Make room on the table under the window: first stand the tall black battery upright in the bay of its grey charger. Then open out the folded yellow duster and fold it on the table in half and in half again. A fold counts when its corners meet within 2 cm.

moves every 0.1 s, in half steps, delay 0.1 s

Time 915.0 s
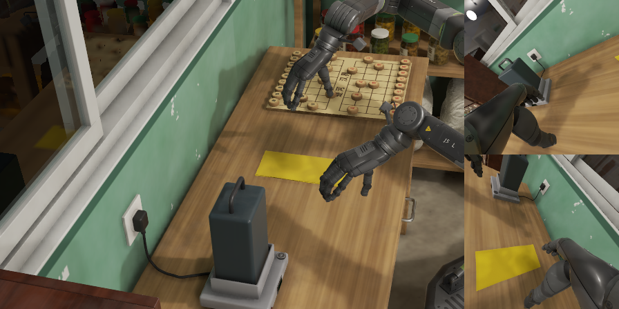C534 R536740660500600500412500453096t515488623i521606624m504606625r487607622l472604602e602702736 L547748572480598496596521517079t515500624i521406626m504406625r488406622l473407608e632712516

hold
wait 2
R503496500
R501498502500498500500e501498502
R501502504502494499500e500500500
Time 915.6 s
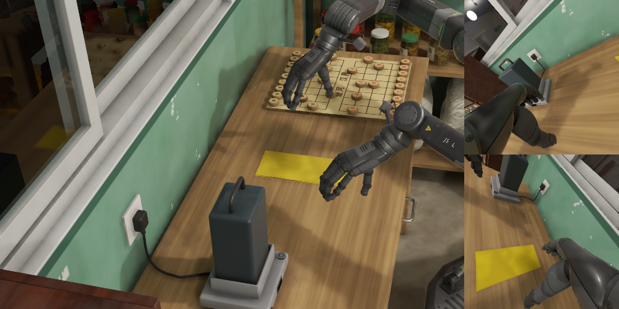C534 R537739660500600500412500453096t515488623i521606624m504606625r487607622l472604602e602702736 L547748572480598496596521517079t515500624i521406626m504406625r488406622l473407608e632712516

R502506506500492497500e503502500
R502512506500490497500
R500510506500486497500e500518500
R498510504499482496500e496526501
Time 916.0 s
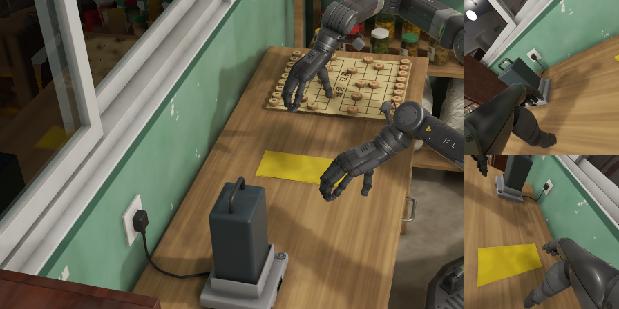C534 R536741661502600500414502449096t515488623i521606624m504606625r487607622l472604602e602703736 L547748572480598496596520517079t515500624i521406626m504406625r488406622l473407608e632713516

R500516500499480496500e492530499
R500516497499476496500
R501526492499472496500
R495514488497472500500e486520493
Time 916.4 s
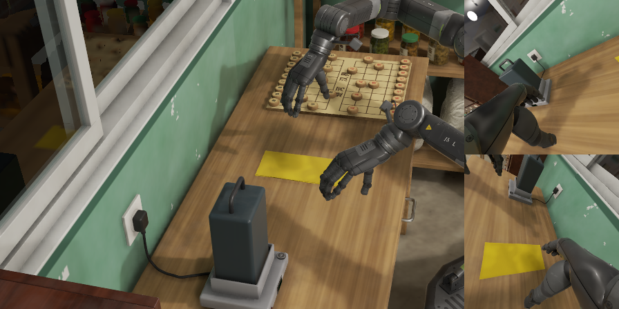C534 R536746661506600500425504434096t515488623i521606624m504606625r487607622l472604602e600710736 L548748572480598496596521517079t515500624i521406626m504406625r488406622l473407608e632712516

R498514483497470500500e485520492
R498512480496470501500e482514489
R496512477497468503500e478510487
R496508477498470504500e480510486
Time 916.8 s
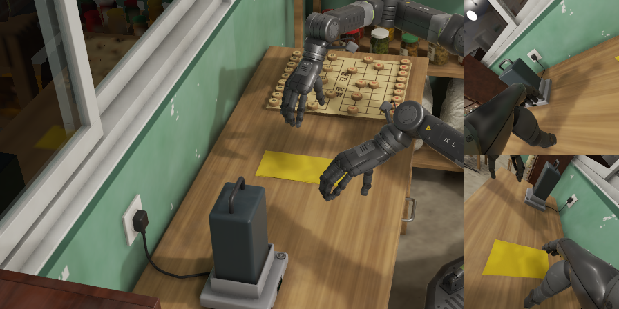C534 R535749657506600499441503419096t515488623i521606624m504606625r487607622l472604602e597713733 L547747572480598496596521517079t515500624i521406626m504406625r488406622l473407608e632712516

R495504476497472505500e477508483
R496504477497474505500e481506485
R496500480498476507500e484504488
R498500483500480506500e484498488
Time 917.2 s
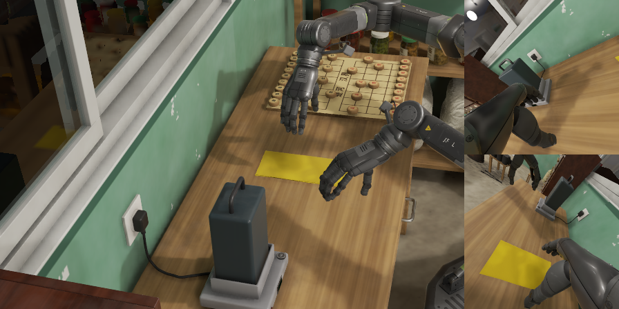C534 R533751653503600498459499409096t515488623i521606624m504606625r487607622l472604602e593714731 L547747572480598496596521517079t515500624i521406626m504406625r488406622l473407608e632712516

R498498486500484506500e484496488
R498496489498488504500e491496492
R499496493500492503500
hold
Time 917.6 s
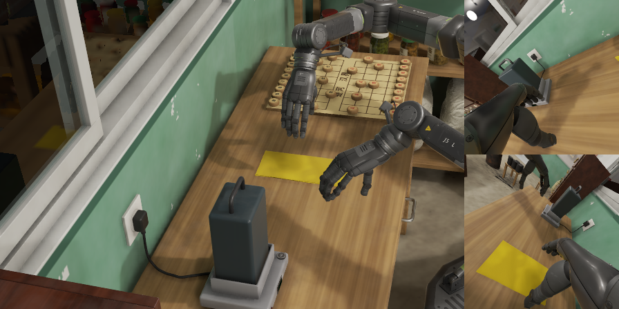C534 R532751650500600498469498405096t515488623i521606624m504606625r487607622l472604602e591714729 L547747572480598496596521517079t515500624i521406626m504406625r488406622l473407608e632712516

hold
hold
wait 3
R504494499
R506494498
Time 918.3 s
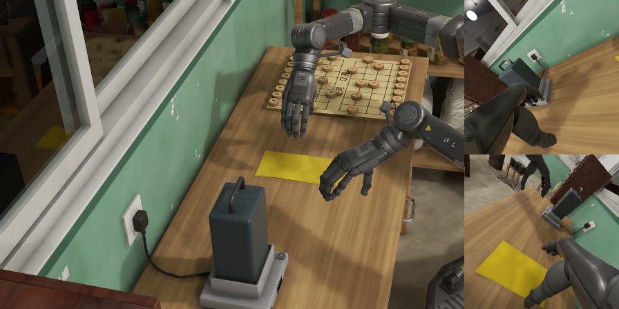C534 R532751650499600498470498405096t515488623i521606624m504606625r487607622l472604602e591714729 L547747572480598496596521517079t515500624i521406626m504406625r488406622l473407608e632712516

hold
hold
hold
R502512499t500505501i500495501m500494500r500495500l500496502
R502526499t500511501i500489501m500489500r500489500l500492504
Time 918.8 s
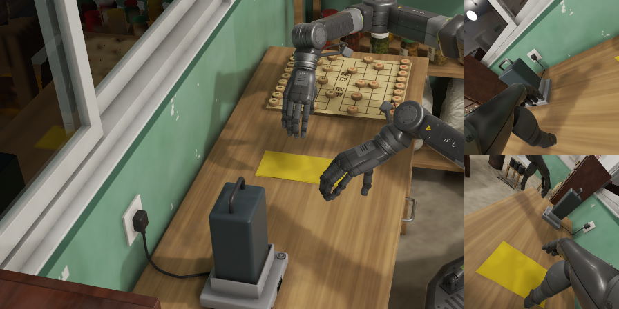C534 R532751650499600498470498405096t515488623i521606624m504606625r487607622l472604602e591714729 L547747572480598496596521517079t515500624i521406626m504406625r488406622l473407608e632712516

R503536497t500511501i500488501m500488500r500488500l500492504
R502536496t500512500i500488500m500488500r500488500
R502536496t500512500i500489500m500488500r500488500l501494503
R502538496t500512500i500489500m500488500r500488500l501490503
